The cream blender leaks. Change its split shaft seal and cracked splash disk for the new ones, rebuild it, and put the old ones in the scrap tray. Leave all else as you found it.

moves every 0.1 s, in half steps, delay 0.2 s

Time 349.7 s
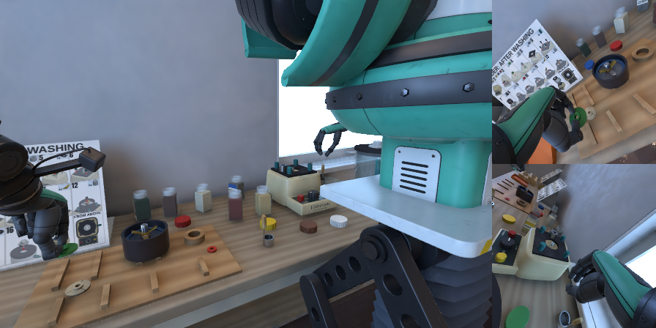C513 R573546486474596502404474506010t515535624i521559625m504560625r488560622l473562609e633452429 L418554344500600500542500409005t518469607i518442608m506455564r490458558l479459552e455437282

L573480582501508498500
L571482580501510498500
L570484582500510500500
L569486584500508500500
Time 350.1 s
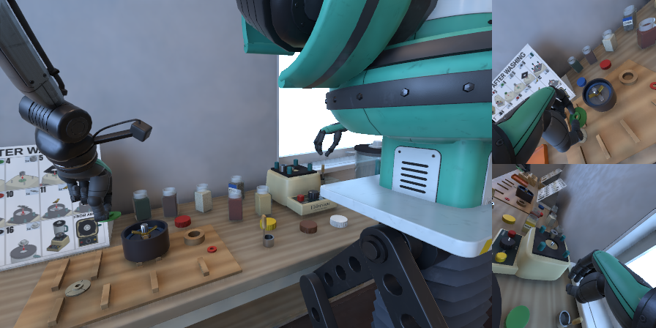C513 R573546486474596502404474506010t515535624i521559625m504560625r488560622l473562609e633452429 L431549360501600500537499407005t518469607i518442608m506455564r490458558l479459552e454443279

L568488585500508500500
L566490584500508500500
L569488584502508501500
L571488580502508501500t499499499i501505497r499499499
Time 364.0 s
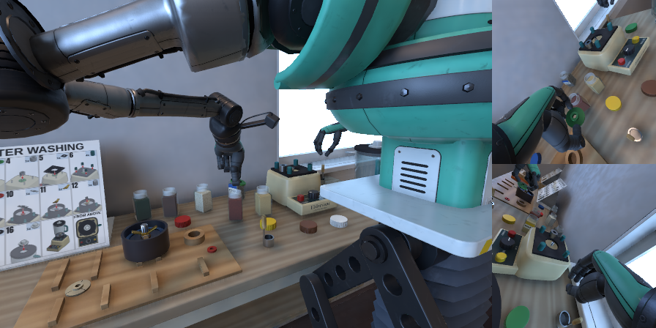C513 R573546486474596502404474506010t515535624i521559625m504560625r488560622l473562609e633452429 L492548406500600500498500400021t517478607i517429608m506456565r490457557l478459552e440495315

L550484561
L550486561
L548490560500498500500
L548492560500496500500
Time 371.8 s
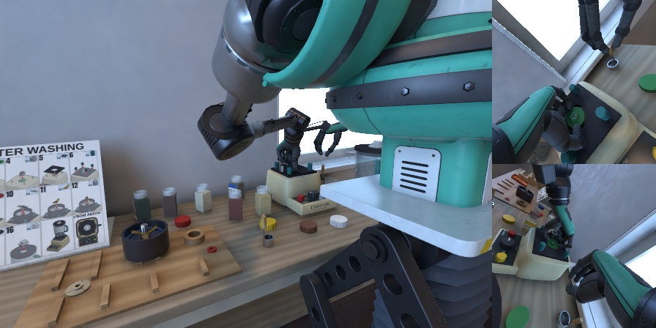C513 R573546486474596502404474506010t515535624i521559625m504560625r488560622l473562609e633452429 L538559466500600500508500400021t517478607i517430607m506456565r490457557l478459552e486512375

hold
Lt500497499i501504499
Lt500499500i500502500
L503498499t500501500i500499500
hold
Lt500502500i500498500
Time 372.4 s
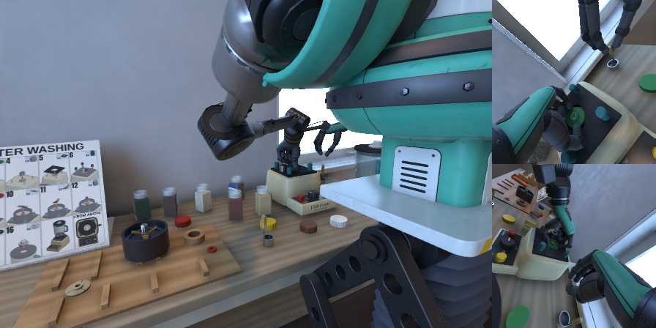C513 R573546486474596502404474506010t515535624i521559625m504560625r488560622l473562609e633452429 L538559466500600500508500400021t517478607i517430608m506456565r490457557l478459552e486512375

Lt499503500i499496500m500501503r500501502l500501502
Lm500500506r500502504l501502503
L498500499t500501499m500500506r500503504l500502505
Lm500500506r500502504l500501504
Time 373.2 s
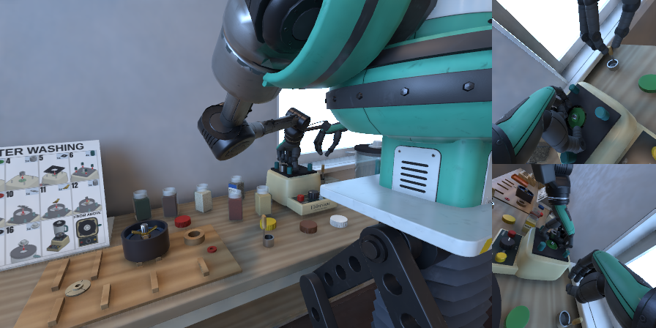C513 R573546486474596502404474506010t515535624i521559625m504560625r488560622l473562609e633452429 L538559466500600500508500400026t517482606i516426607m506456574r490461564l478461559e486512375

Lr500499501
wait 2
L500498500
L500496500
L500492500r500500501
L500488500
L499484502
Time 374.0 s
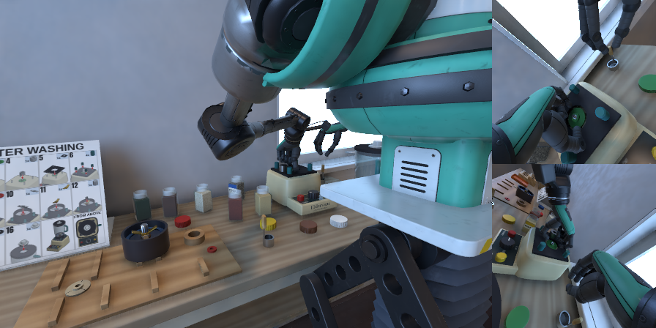C513 R573546486474596502404474506010t515535624i521559625m504560625r488560622l473562609e633452429 L538559466500600500508500400026t517482606i516426607m506456574r490460565l478461560e486511375

L499480502m500500501
L500474500
L501470498
L497468498500502500500
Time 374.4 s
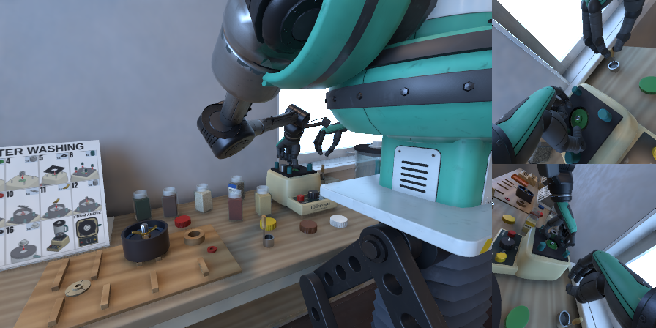C513 R573546486474596502404474506010t515535624i521559625m504560625r488560622l473562609e633452429 L538556466500600500508500400026t517482606i516426607m506456574r490460566l478461560e486510375

L492470497500506500500
L491476496500516500500
L489486495500526500500
L487490494500532500500
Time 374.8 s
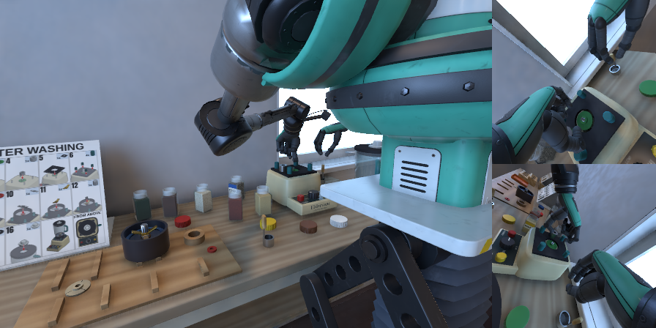C513 R573546486474596502404474506010t515535624i521559625m504560625r488560622l473562609e633452429 L538550466500600500505500400026t517482606i516425607m506456574r490460566l478461560e483509375

L487492494500532500500
L485492494498532499500
L485494494498532499500
L486492493500532500500
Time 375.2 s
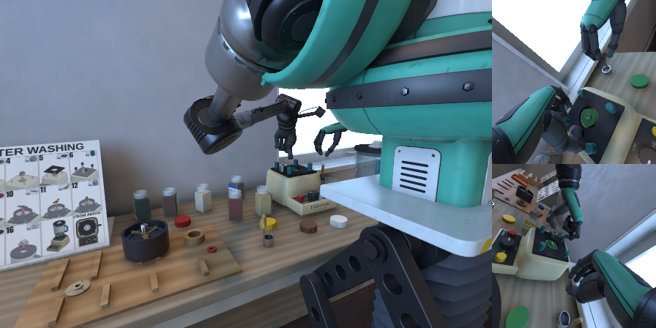C513 R573546486474596502404474506010t515535624i521559625m504560625r488560622l473562609e633452429 L535548465500600500484500401026t517482606i516425607m506456574r490460566l478461560e478508373

L487494491500532500500
L487492491500534500500
L484494491498532499500
L486494493500528500500
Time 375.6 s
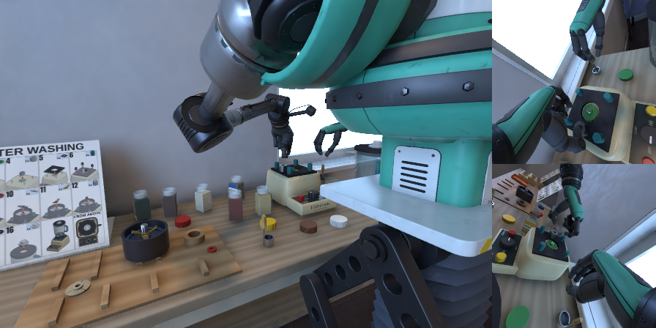C513 R573546486474596502404474506010t515535624i521559625m504560625r488560622l473562609e633452429 L532546463500600500462500408026t517482606i516425607m506456574r490460566l478461560e474506372

L487494494500524500500e487488498
L491496496500518500500
L495496497498512499500
L498500499
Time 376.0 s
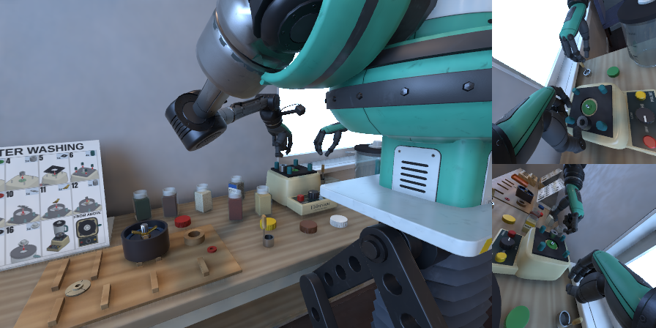C513 R573546486474596502404474506010t515535624i521559625m504560625r488560622l473562609e633452429 L529545462499600500445500417026t517482606i516425607m506456574r490460566l478461560e471504371

hold
hold
hold
Lt500500501i500499502
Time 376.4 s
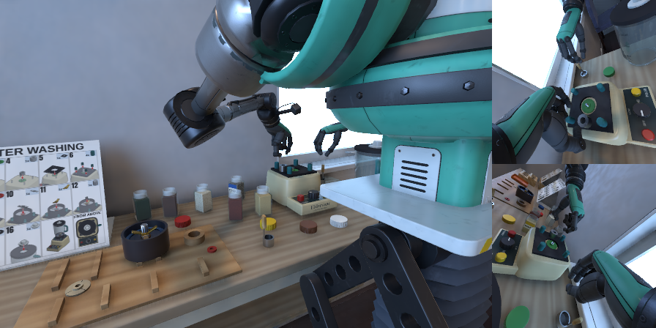C513 R573546486474596502404474506010t515535624i521559625m504560625r488560622l473562609e633452429 L529545462500600499442499419026t517482606i516425608m506456574r490460566l478461560e471504371

Lt501504508i500492510m499499511
Lt502513515i501481516m498487533
Lt499524515i505475513m499457546
Lt499525508i506483506m501443536
Lt500515502i506494501m502460515
Lt498507499i503496499m502476501
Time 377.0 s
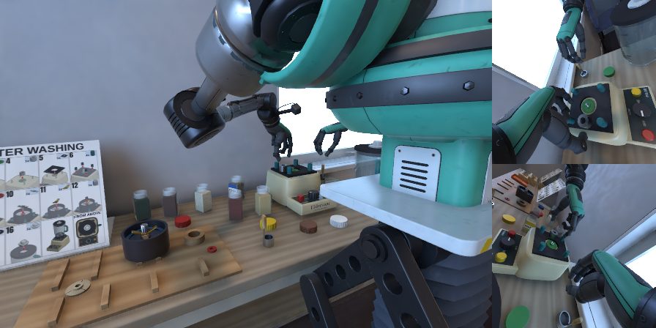C513 R573546486474596502404474506010t515535624i521559625m504560625r488560622l473562609e633452429 L529545462500600499442499419072t517501624i519400625m504429619r490460566l478461560e471504371

hold
hold
Lt499494501i500509501m500508500
Lt500488501i500515501m500512500
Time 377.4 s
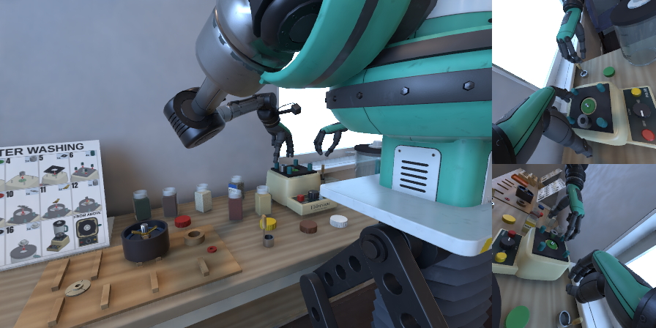C513 R573546486474596502404474506010t515535624i521559625m504560625r488560622l473562609e633452429 L529545462500600499442499419096t515512623i523394624m507394625r490460566l478461560e471504371

Lt500487501i500514501m500512500
Lt500488500i500511500m500512500
Lt500488500i500512500m500512500
Lt500488500i500511500m500512500
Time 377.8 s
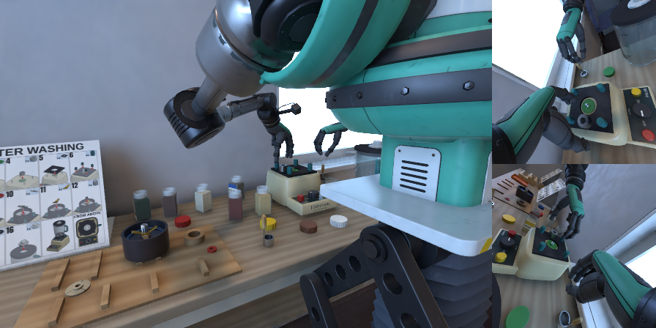C513 R573546486474596502404474506010t515535624i521559625m504560625r488560622l473562609e633452429 L529545462500600499442499419072t515498624i523412626m507409625r490460566l478461560e471504371

Lt500488500i500505500m500511500
Lt500496500i500505500m500505500
Lt500497500m500504500
Lt500501500i500501500m500501500
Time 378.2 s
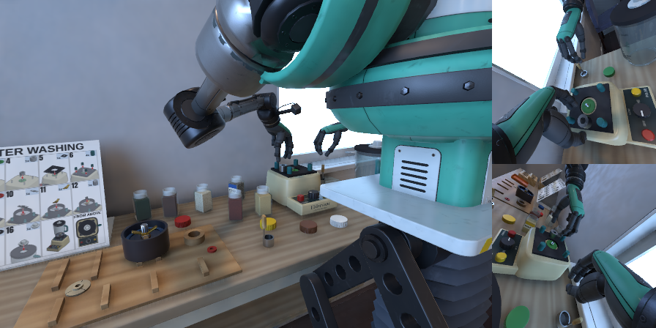C513 R573546486474596502404474506010t515535624i521559625m504560625r488560622l473562609e633452429 L529545462500600499442499419048t515485624i523421626m506422625r490460566l478461560e471504371

Lt500495499i500502499m500504499r500500499l501500499
Lt500499500i500501500m500501500r499500500l501500500
L501502498t500498500i500502500m500501500
Li501500500m500499500
L498504499
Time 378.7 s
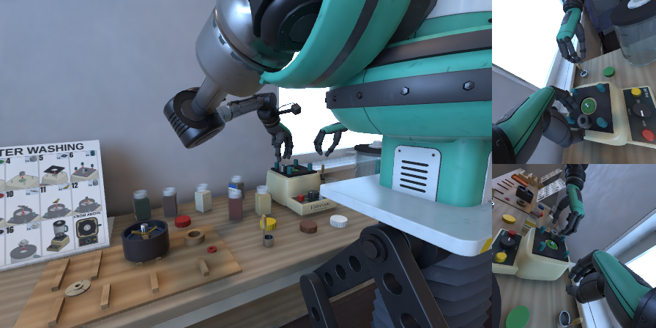C513 R573546486474596502404474506010t515535624i521559625m504560625r488560622l473562609e633452429 L529545462500600499442499419042t515482624i523425625m506425625r490460566l479461559e471504371

L498506499i500499500
L498510499
L498510499
L498512499
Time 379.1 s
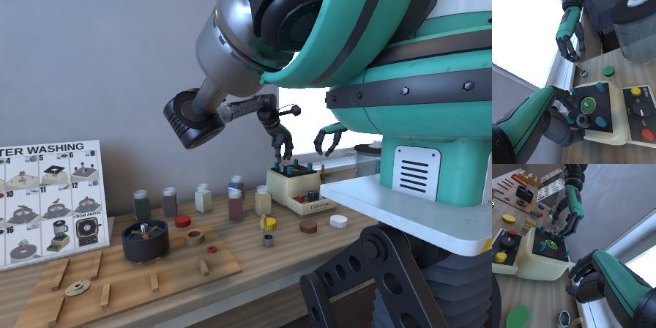C513 R573546486474596502404474506010t515535624i521559625m504560625r488560622l473562609e633452429 L529547461500600499442499419042t515482624i524425625m506425625r490460566l479461559e471505371

L500514500
L500514500
L501514498
L501514498
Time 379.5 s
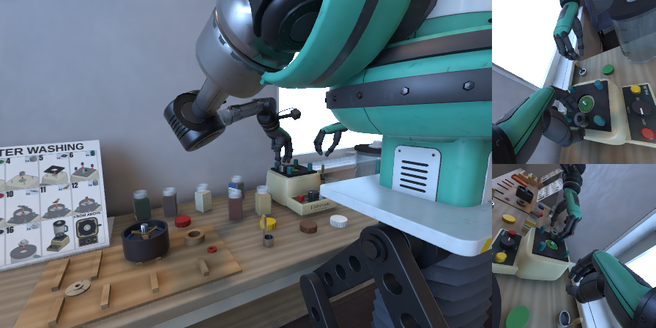C513 R573546486474596502404474506010t515535624i521559625m504560625r488560622l473562609e633452429 L529550461500600499442499419042t515482624i523425625m506425625r490460566l479461559e472506370

L501516498
L500514500
L500512500
L500508500
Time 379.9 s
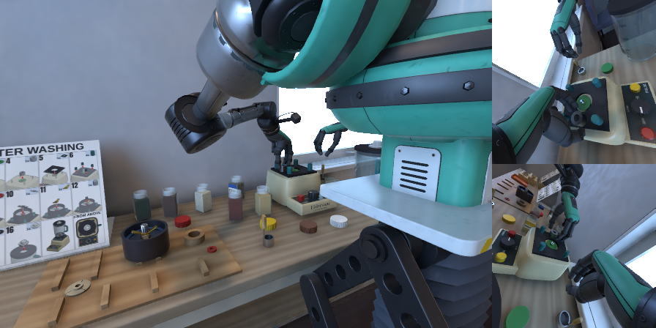C513 R573546486474596502404474506010t515535624i521559625m504560625r488560622l473562609e633452429 L529553461500600499442499419042t515482624i523425625m506425625r490460566l479461559e472507370

hold
L501502498
hold
hold
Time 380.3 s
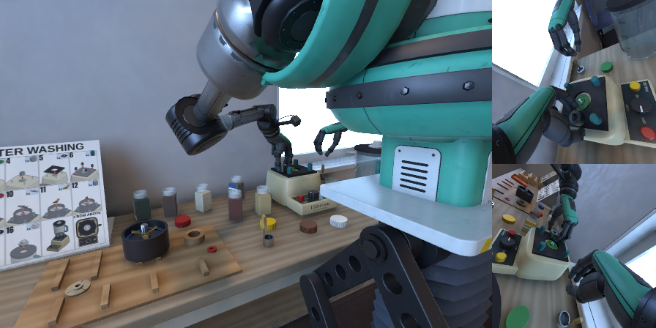C513 R573546486474596502404474506010t515535624i521559625m504560625r488560622l473562609e633452429 L529554461500600499442499419042t515482624i523425625m506425625r490460566l479461559e473507370

hold
Lt500495500i500505500m500504500
hold
Li500505500m500504500
Lt500496500i500505500m500504500
Lt500496500i500505500m500504500
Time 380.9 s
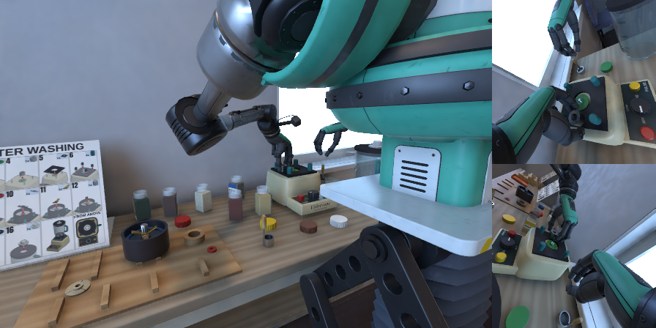C513 R573546486474596502404474506010t515535624i521559625m504560625r488560622l473562609e633452429 L529554461500600499442499419034t515478624i523429625m506428625r490460566l479461559e473508370

Lt500496500i500505500m500504500
Lt500496500i500505500m500504500
Lt500501500i500499500m500504501
Lt500499499i500502499m500499500
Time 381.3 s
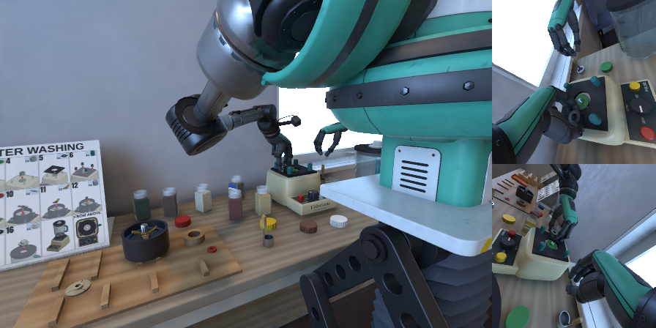C513 R573546486474596502404474506010t515535624i521559625m504560625r488560622l473562609e633452429 L529554461500600499442499419026t515474625i524434626m506433625r490460566l479461559e473508370

Lt501491498i499505499m500502499r500500499l500500499
Lt501483496i499508498m500505497r500500497l500500497
Lt501481495i499509497m499508497
Li499510497r500500497l501499497
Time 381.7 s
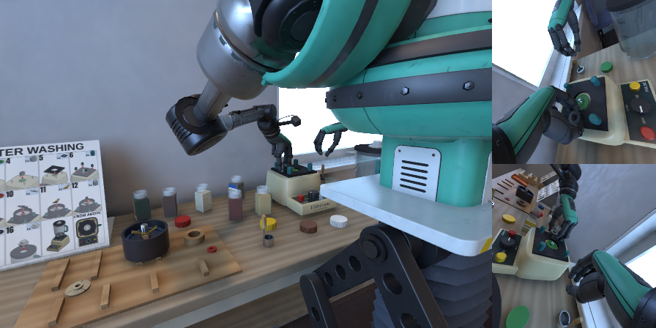C513 R573546486474596502404474506010t515535624i521559625m504560625r488560622l473562609e633452429 L529554461500600499442499419024t515474624i524435626m506434625r490460565l479461559e473508370

Lt502483495r500500497
L500498500l501499498
L500496500r500499497l500500498
L500492500500498500500
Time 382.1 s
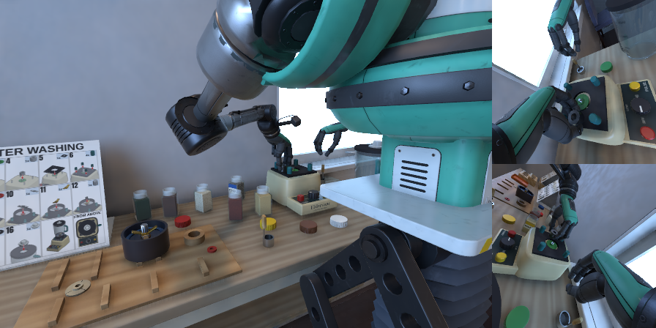C513 R573546486474596502404474506010t515535624i521559625m504560625r488560622l473562609e633452429 L529554461500600499442499419022t514472624i524435625m506434625r490460561l479460555e473508370

L500490500500496500500t503483495r500499497l500500498
L500490500500494500500
L500488500500494500500
L500486500500494500500i498510497m500508497r500499498l500499499
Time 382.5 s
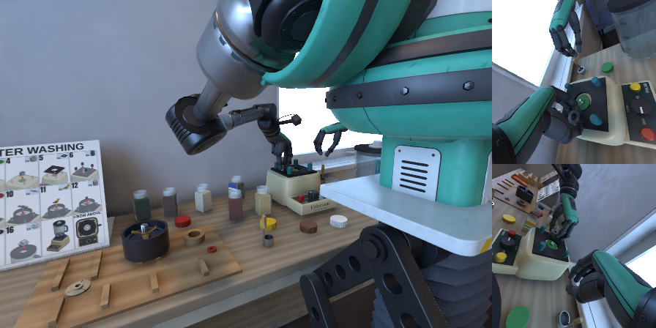C513 R573546486474596502404474506010t515535624i521559625m504560625r488560622l473562609e633452429 L529553461500600499444499417022t515472624i524435625m506434625r490459558l478460553e472507370

L502482501502490501500i498511497
L506482502500484500500t502482495r500499499l500499499
L508484503500478500500r500498499
L508488503500472500500t502481495
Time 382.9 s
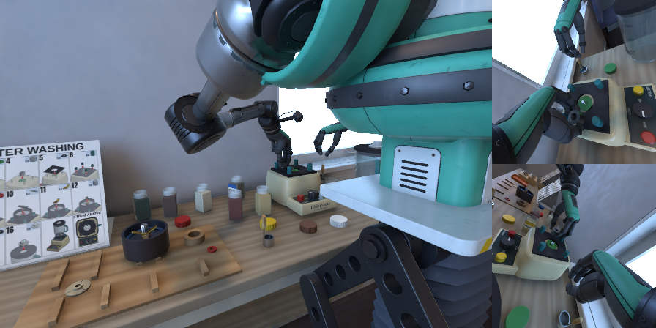C513 R573546486474596502404474506010t515535624i521559625m504560625r488560622l473562609e633452429 L529550461500600500449500414022t515472624i524435625m506434625r490458556l478459552e472507370

L508492503500468500500
L508496503500466500500
L507496505500466500500
L509498504502466501500
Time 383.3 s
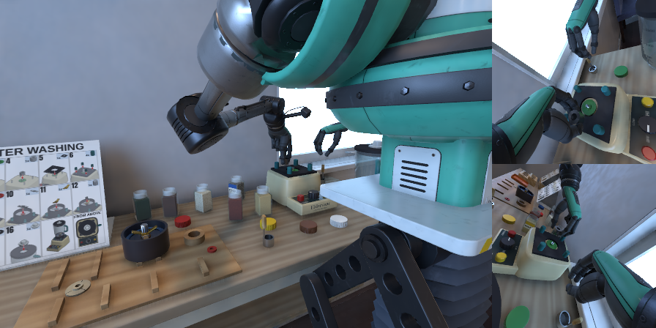C513 R573546486474596502404474506010t515535624i521559625m504560625r488560622l473562609e633452429 L531548462500600499467500406022t515472624i524435625m506434625r490457556l478458551e474507371

L509498504502466501500e516500511
L509500504500466500500
L508498506500466500500
L509500504499466502500
